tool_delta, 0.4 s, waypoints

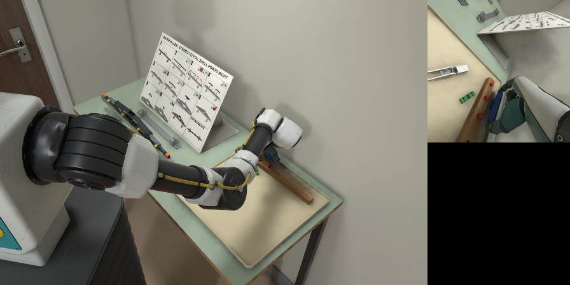R 184 874 879, 25 95 17, -57 0 82, 50, tips 15 3 125, 15 92 126, 7 44 65, -9 40 58, -21 40 53. Base. Camera 916, 0 68 73, 100 0 0

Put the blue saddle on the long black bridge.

R493500481500500500485t500509501i500491501m500500498r499501499l500501499 B500500500
